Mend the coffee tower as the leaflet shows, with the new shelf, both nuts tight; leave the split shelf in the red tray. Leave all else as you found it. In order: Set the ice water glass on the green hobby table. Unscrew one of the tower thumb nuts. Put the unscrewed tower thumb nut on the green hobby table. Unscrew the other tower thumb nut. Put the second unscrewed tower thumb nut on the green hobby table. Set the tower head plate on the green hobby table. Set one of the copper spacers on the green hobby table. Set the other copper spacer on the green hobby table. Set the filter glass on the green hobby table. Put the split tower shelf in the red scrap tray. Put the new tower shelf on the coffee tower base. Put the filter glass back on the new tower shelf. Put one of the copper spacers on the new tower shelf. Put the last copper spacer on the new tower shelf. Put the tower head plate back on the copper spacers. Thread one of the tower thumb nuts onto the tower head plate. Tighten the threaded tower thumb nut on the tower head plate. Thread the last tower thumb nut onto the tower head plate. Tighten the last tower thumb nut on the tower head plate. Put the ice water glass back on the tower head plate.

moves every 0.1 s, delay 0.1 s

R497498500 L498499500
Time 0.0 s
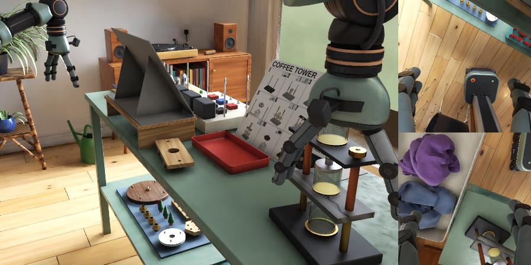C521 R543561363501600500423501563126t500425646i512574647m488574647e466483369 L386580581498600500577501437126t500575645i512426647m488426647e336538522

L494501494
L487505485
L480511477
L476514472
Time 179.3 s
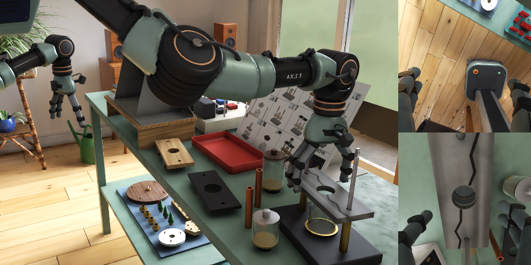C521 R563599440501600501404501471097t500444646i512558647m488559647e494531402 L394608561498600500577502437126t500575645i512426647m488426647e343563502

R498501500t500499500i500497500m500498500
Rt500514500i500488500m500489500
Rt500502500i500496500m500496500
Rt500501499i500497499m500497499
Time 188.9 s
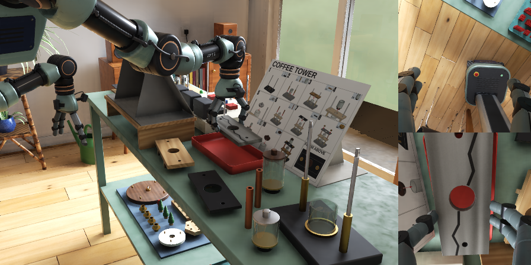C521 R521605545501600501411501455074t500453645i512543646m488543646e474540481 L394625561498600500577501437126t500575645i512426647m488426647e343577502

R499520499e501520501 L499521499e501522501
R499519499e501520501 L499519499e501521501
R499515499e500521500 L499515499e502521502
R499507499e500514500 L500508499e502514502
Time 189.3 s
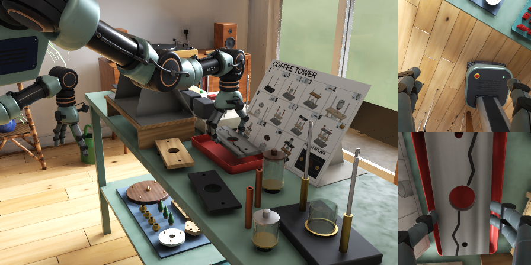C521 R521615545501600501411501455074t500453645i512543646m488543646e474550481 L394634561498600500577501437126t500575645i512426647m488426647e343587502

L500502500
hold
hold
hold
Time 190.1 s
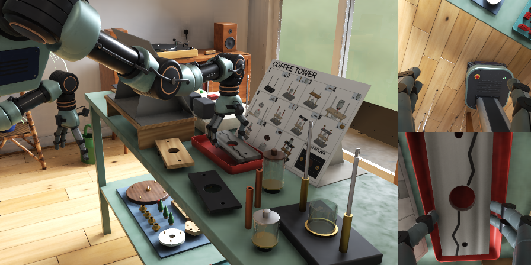C521 R521618545501600501411501455074t500453645i512543646m488543646e474553481 L394636561498600500577501437126t500575645i512426647m488426647e343591502

R497514502
R498512502
R498508500
R498505499
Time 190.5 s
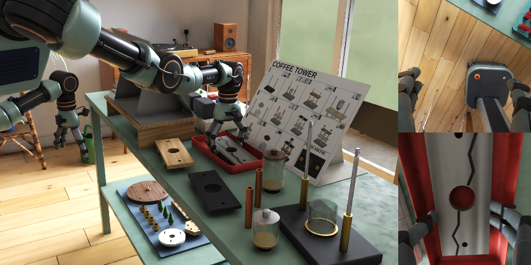C521 R520624546501600501410501455074t500453645i512543646m488543646e475550483 L394636561498600500577501437126t500575645i512426647m488426647e343591502

R498505498
R499503498
R499502498
hold
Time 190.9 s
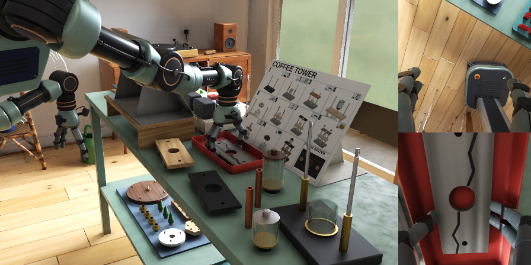C521 R520625546501600501411501455074t500453645i512543646m488543646e476548483 L394636561498600500577501437126t500575645i512426647m488426647e343591502

hold
Rt500522498i500482498m500481498
Rt500508500i500494500m500494500
Rt500499500i500501500m500501500
R499501498t500498500i500502500m500502500
Rt500498500i500503500m500504500
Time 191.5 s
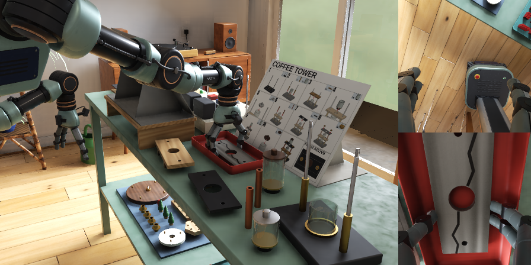C521 R520626546501600501410501455076t500451645i512544646m488544646e476548484 L394636561498600500577501437126t500575645i512426647m488426647e343591502

Rt500497500i500505500m500505500
Rt500496500i500508500m500508500
Rt500497500i500508500m500508500
Rt500500501i500507500m500507500
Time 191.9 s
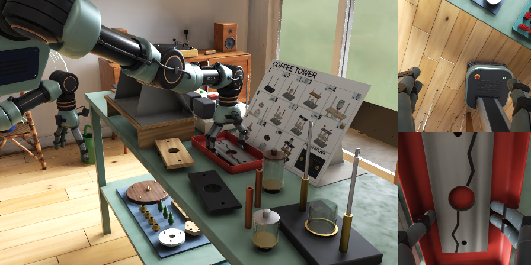C521 R520626546501600501410501455083t500447645i512548646m488548646e476547484 L394636561498600500577501437126t500575645i512426647m488426647e343591502

Rt500501500m500505500
Ri500504500
hold
Rt500501500
Rm500501501
Ri500501501
Rt500502500i500498500m500497500
R498499498t500507500i500493500m500494500
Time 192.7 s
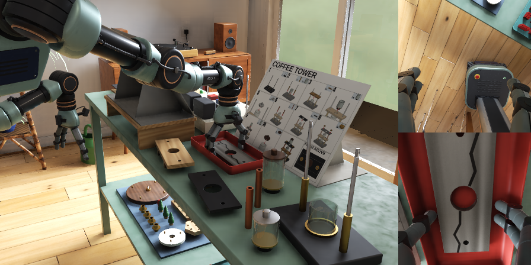C521 R520625546501600501411501455088t500448645i512553647m488553647e476547484 L394636561498600500577501437126t500575645i512426647m488426647e343591502

R498496498t500516500i500487500m500487500
R498488499t500526497i500480499m500480499
R499480500t500523497i500482499m500482499
R499474499t500516498i500486499m500486499
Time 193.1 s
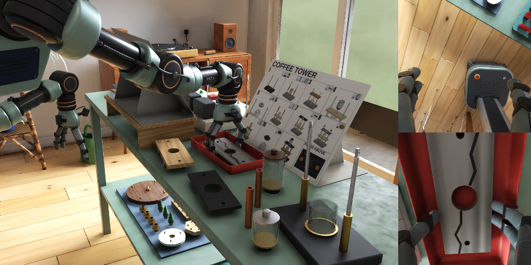C521 R520623546501600501411501455075t500455646i512547647m488547647e475550483 L394636561498600500577501437126t500575645i512426647m488426647e343591502

R496472498t500509499i500492500m500492500
R483480496500501500500t500503500i500497500m500497500
R469487495500503500500t500502500i500498500m500498500
R460493493500505500500t500501500i500501500m500500501 L499499499
